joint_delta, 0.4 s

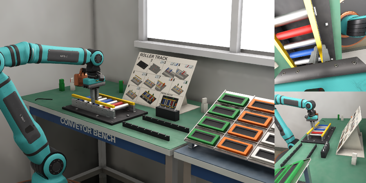R joints -13 -30 131 0 79 -94, 341 65 899, 0 0 -100, -96 -29 0, 13. Base. Camera -496 -1936 1508, 46 85 -25, 88 -48 -1

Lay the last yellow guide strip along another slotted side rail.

R501502509500489499487 B500500500
